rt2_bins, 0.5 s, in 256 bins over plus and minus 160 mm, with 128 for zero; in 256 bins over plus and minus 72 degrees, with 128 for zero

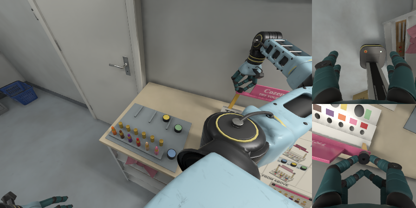R 101 -742 219, 0 -1 -100, 83 56 0, 20, tips 19 -18 130, 19 18 131, -19 6 126, -19 -6 127. L 382 149 62, 0 0 -100, 0 -100 0, 112, tips 19 66 131, 19 -66 131, -19 -66 131, -19 66 131. Base. Head -50 45. Camera 103 -65 606, 45 -55 -70, -77 -64 0

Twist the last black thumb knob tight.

0 133 134 128 128 128 174 187 128 109 133 128 154 138 128 144 134 128 112 134 128 128 128 128 128 128 0 128 128 128 128 128 128 128 128 128 128 128 128 128 128 128 128 128
